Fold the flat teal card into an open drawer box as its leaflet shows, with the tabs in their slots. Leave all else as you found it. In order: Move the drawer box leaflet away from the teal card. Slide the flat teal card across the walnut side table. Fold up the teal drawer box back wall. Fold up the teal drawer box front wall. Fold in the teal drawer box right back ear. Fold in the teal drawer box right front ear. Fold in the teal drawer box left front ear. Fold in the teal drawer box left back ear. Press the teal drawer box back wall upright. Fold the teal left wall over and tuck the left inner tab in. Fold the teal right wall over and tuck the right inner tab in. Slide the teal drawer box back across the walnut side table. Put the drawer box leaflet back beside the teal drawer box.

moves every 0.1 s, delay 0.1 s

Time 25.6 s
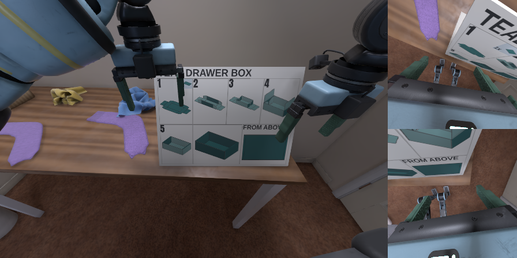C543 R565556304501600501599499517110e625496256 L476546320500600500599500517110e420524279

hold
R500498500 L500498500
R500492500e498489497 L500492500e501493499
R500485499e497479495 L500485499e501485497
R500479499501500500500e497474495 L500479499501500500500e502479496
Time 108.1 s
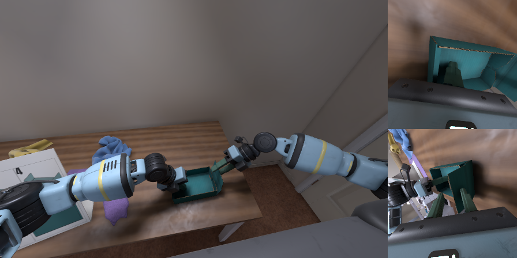C543 R521622317428568485567573514040e623575282 L489647310540591508590460517000e400584272

R483515498500500500486
R493514499
R501511501500500500486
R504509502e501499500
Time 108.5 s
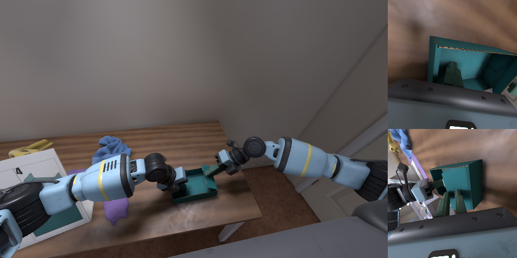C543 R513626316428568485566573514013e618579284 L489647310540591508590460517000e400584272

R504508502
hold
R502503501
hold
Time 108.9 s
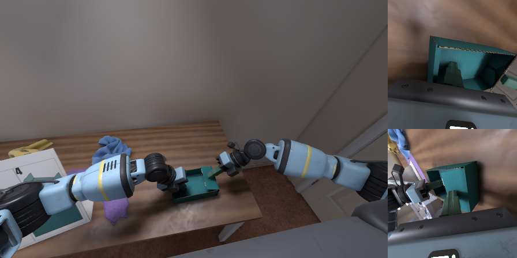C543 R515629316428568485566574514000e619579284 L489647310540591508590460517000e400584272

R500501501499500499500
hold
hold
R519502505
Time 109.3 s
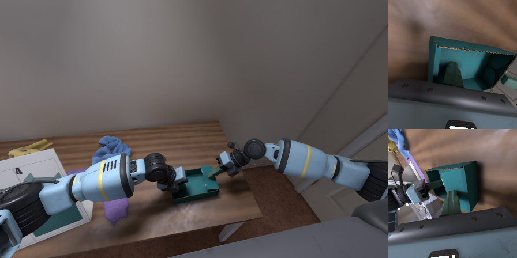C543 R515629316428568485567573514000e619578284 L489647310540591508590460517000e400584272

R538503509
R545508511500501502500
R541514509500500504514
R528518507499500503510
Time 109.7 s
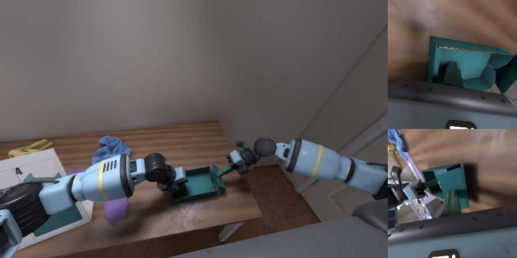C543 R528630319428567485566574513000e625576278 L489647310540591508590460517000e400584272

R513519504499500502523
R498516501
R488510499500500501520
R482503498
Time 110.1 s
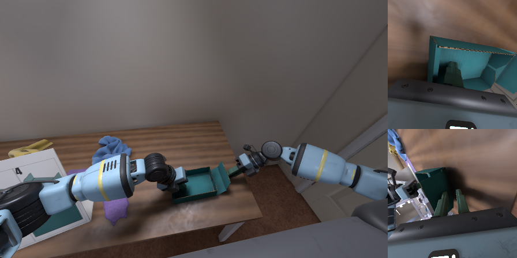C543 R534637320425564484563577513026e626579275 L489647310540592508590460517000e400584272

R481497497500500500505e494500507
R480491497
R479487497500500499505
R479489497500500496500
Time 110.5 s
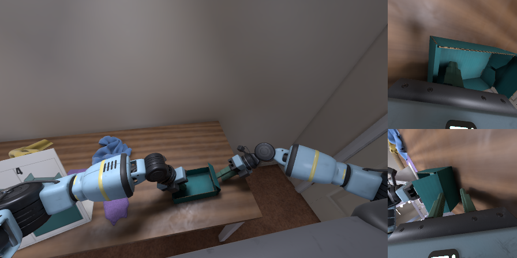C543 R527636319425564485563577513037e623580278 L489647310540592508590460517000e400584272

R480492497501500492500
R486497498502500488500
R492501499503500484500
R496504500503499482500
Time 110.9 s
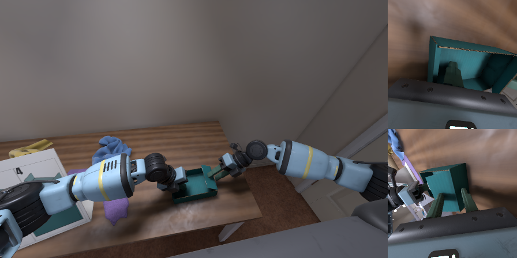C543 R519633317432572486571569514042e620578284 L489647311540591508590460517000e400584272

R498505500503499482503
R499505501503500482503
R499506501504500482492e480493520
R500507501504500481500
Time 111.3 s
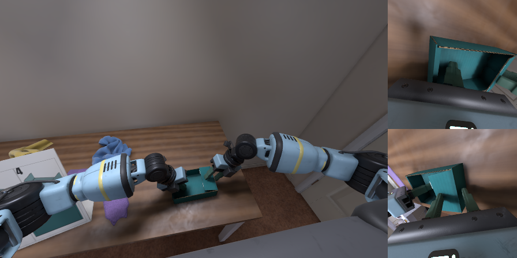C543 R518634317454588490587547518046e613576291 L489647311540591508590460517000e400584272

R501507501503500481492
R501508501503500483500
R501510501503499485490
R503511501502499486500
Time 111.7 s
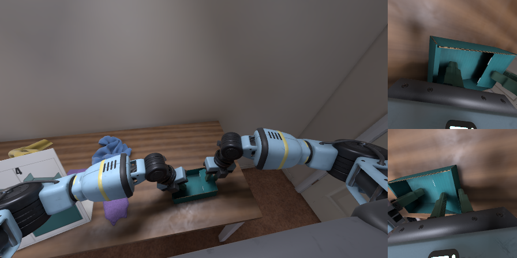C543 R518636317480598497596520519030e603573299 L489647310540591508590460517000e400584272

R501512501501499489490
R503511501500500494500
R502509501500500499493
R503508501499500500493
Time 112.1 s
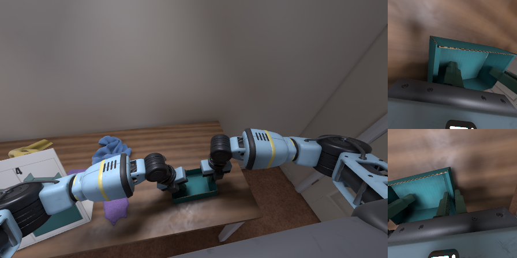C543 R520638317497600500598503520014e596573302 L489647311540591508590460517000e400584272

R502508501499500500494
R501506501499500500494
R501505501499499500494
hold
hold
